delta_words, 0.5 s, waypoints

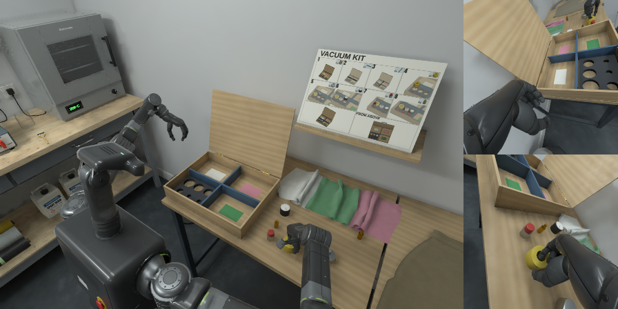R 181 864 555, 0 100 0, -16 0 99, 13, tips 15 27 125, 15 66 126, 6 44 74, -10 40 66, -21 39 60. L -324 725 1120, -1 98 -18, -100 -1 1, 31, tips 15 -23 124, 21 -70 125, 4 -70 125, -12 -70 121, -27 -72 109. Base. Camera 903, -3 60 80, 100 6 0

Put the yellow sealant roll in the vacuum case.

R down 9 close 1t500500500i500500500m500500500r500499500l500500500 L right 0 open 1t500501500i500500500r500500500l500500500
